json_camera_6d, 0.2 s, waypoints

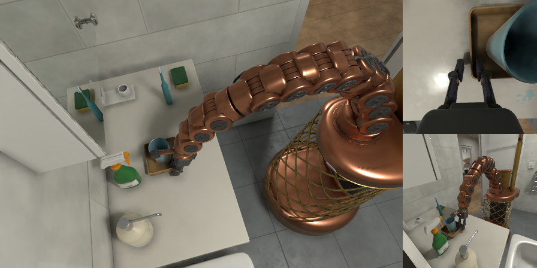R -95 125 1003, -28 53 80, -24 -85 48, 26. Camera 1802, -7 -47 -88
{"arm": {"position": [-0.095, 0.125, 1.003], "rotation": [-0.931, 0.057, -0.360, -0.236, -0.847, 0.477], "gripper": 0.026}}

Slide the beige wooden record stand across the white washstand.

{"arm": {"position": [-0.095, 0.125, 1.003], "rotation": [-0.931, 0.056, -0.361, -0.236, -0.847, 0.477], "gripper": 0.000}}
